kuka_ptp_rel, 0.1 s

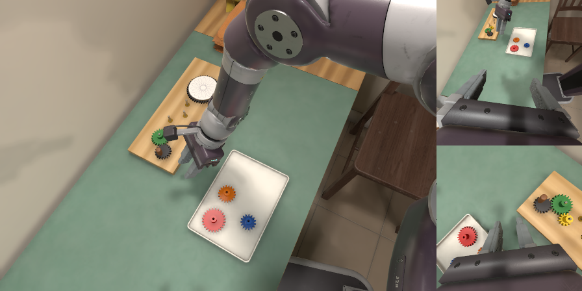R joints 24 57 32 79 98 26 24, 505 -278 893, 41 30 -86, 60 -80 1, 31. L joints 15 47 -4 119 66 52 1, 430 122 1087, 7 -73 -68, -95 16 -27, 94. Torso joints 864. Base. Camera 349 -54 1542, 13 -41 -90, -98 -22 -5

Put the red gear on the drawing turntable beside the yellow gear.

R: PTP_REL {A1 -1.82, A2 -3.04, A3 5.00, A4 0.54, A5 6.11, A6 0.80, A7 -5.38}
